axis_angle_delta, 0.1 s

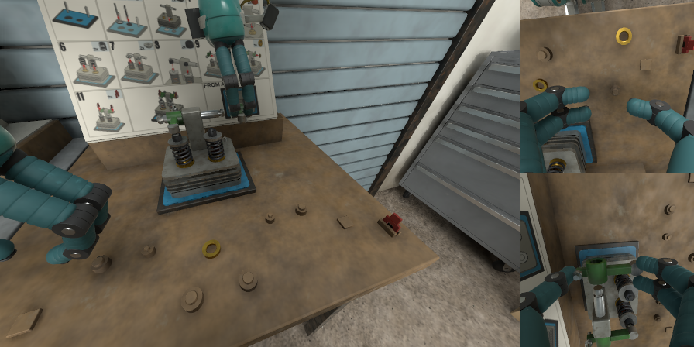R 507 -78 143, -10 -8 -99, -100 0 10, 64, tips 0 -44 145, 12 39 140, -12 36 138. L 318 138 99, 0 1 -100, 13 99 1, 36, tips 0 28 130, 12 -25 131, -12 -24 130. Base. Head -17 40. Camera 190 -25 252, 73 -23 -64, -29 -96 0

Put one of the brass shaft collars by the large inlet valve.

right position: -0.1 0.0 -0.1; rotation: -0.02 0.94 -0.34 0.1; gripper: 4.9; thumb: 0.0 1.0 -0.1; index: 0.0 -0.9 -0.2; middle: 0.0 -0.6 -0.1
left position: -3.8 2.2 -3.1; rotation: 0.00 0.00 1.00 17.5; gripper: 3.6; thumb: 0.0 0.5 0.3; index: 0.0 0.3 -0.1; middle: 0.0 0.2 -0.1
base: 0.0 0.0 0.0
head: 0.1 0.0
